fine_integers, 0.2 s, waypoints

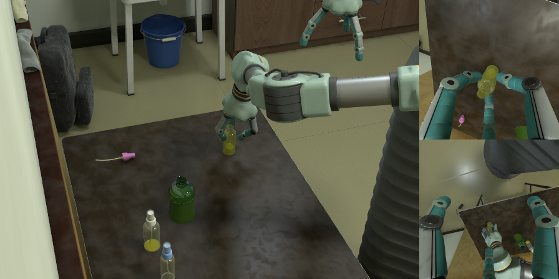R 390 -23 350, 0 0 -100, 0 100 0, 142, tips 0 -82 147, 71 41 147, -71 41 147. L 602 107 70, 20 -9 -98, -98 -6 -19, 35, tips 0 24 146, 21 -12 147, -25 -15 147. Camera 43 1376 1146, 35 -70 -62, -89 -46 2
39020,-2266,34997,-7,-31381,13,14210,0,-8181,14669,7074,4072,14675,-7075,4072,14674,60182,10677,6972,-22161,21058,-3170,3516,0,2372,14573,2104,-1151,14655,-2500,-1477,14659

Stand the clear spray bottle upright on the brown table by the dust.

38991,-2261,35016,-10,-31393,9,14210,0,-8180,14669,7073,4070,14675,-7073,4070,14675,59613,10844,11737,-22158,21053,-3185,6889,0,4405,14673,3887,-2218,14654,-4124,-2439,14660
